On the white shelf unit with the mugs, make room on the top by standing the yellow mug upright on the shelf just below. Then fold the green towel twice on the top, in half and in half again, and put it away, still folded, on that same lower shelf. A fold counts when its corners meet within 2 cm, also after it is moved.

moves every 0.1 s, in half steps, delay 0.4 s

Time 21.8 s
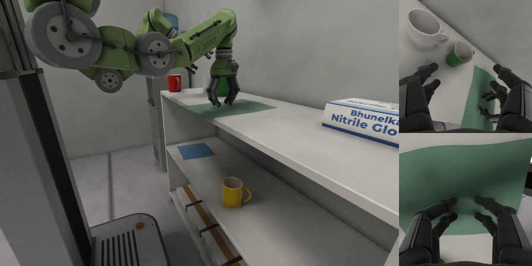C521 R519535427501600500407501462032t518477646i518525647m482526648r482475647e466496374 L500502481575564514558446439104t518560647i518441647m482440647r482560647e407516443

R462498479513498468500
R461498478514498470500
R461500478514498470500
R461498478514498467500
R461498478514498467500
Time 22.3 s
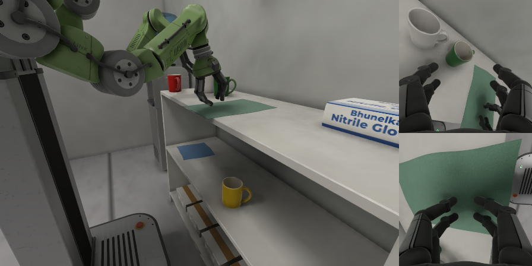C521 R510533422529595513413532463030t518477646i518523646m482523647r482477647e449507360 L500502480575564514558446439104t518560647i518441647m482440647r482560647e407517443

R461500478514498470500
R462500479514498470500
R465502480514498467500
R467508481514498470500
R475528486509498479500
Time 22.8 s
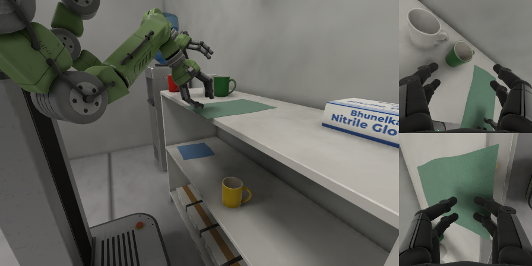C521 R500532416555580525427561467030t518477646i518523646m482523647r482477647e436516338 L500502480575564514558446439104t518560647i518441647m482440647r482560647e407517443

R487544493505498488500
R504542503e497516490 Le500498500
R519532510
R527518513
R526504511
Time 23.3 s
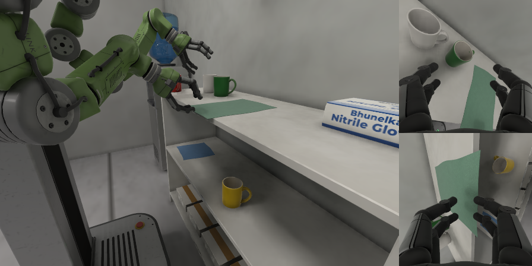C521 R492534412573559535447581474030t518477646i518523646m482523647r482477647e437517316 L500502480575564514558446439104t518560647i518441647m482440647r482560647e407517443

R515498508
hold
hold
hold
R496496497t500504500i500495500m500495500r500505500
